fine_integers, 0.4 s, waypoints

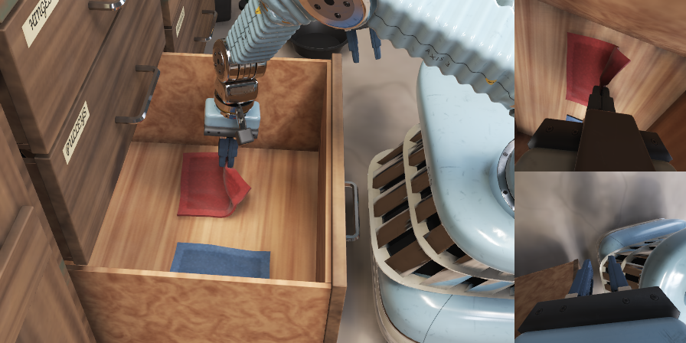R 292 -233 350, -26 1 -97, -97 1 26, 30. L 544 -58 220, 13 2 -99, -98 -14 -14, 5. Camera 412 734 993, 7 -70 -71, -100 -9 -1
29228,-23348,35044,20767,-20928,-2846,2973,54422,-5814,21950,-22895,19932,-1353,495

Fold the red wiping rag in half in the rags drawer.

29222,-23354,35043,20762,-20932,-2845,2973,57245,-5773,21397,-22546,19864,-1636,657
